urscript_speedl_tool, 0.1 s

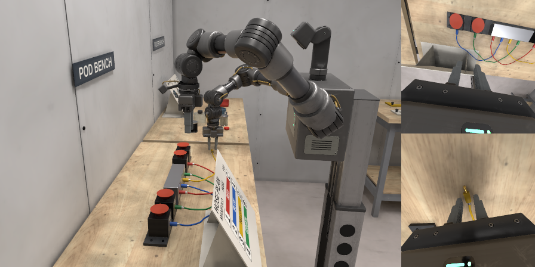R 70 703 1784, 0 100 1, 100 0 10, 25. L -38 357 1088, 0 100 0, 16 0 99, 28. Base. Camera 733, 0 33 94, 100 0 0

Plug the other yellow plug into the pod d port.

speedl(in_tool([0.006, 0.003, 0.027, 0.00, 0.00, 0.00]), a=5) # right
rq_move(196) # right
speedl(in_tool([0.000, 0.000, 0.000, 0.00, 0.00, 0.00]), a=5) # left
rq_move(189) # left
set_base([0.000, 0.000, 0.00])
